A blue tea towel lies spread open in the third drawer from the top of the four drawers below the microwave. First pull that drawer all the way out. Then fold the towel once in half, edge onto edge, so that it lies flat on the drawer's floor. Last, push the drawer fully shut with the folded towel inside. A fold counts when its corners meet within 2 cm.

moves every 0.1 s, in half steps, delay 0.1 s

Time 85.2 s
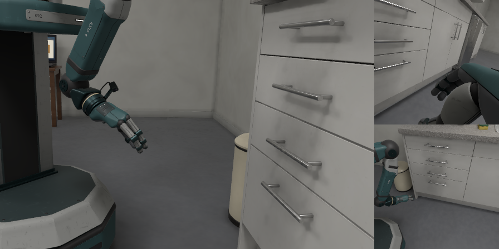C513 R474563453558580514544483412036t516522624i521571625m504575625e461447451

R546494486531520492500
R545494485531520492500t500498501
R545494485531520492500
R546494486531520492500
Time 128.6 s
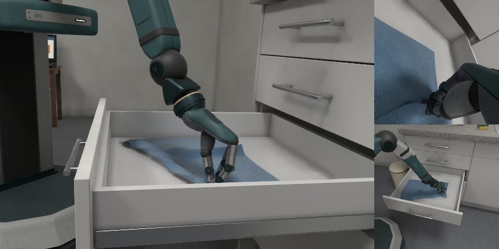C513 R517562399496598481592497462000t514542625i521548625m504548626e455435443

hold
hold
R500502500
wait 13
R493484498498498501500
R485468495495494504500
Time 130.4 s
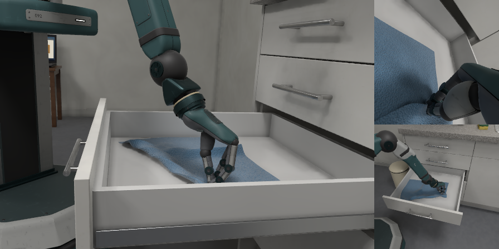C513 R516561399495598481593497462000t513542625i521548625m504547626e454434443

R484456493493494505500
R484460493495494504500
R490474495497496503500
Rt502502500i500503501m500503500
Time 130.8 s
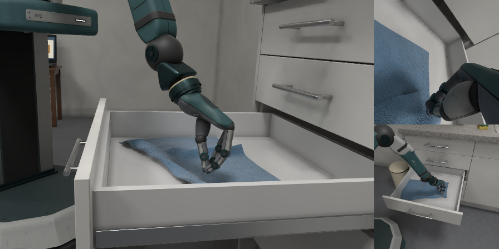C513 R513554398494597477594498466000t513542625i521548625m504547626e452426444

hold
Rm500502499
hold
Rt502502499
Rt502503499i500499500
hold
Rt502504499
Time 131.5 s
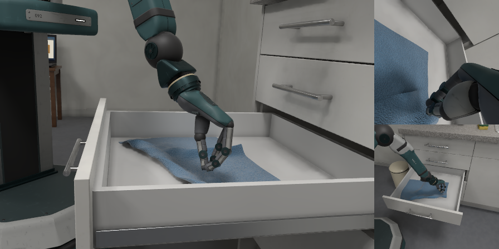C513 R513554398493597477594498466000t514542625i521551626m504550625e452426444

Ri500498499
Rt501503499i500499499
hold
Ri500498499
Rt501504498m500499499
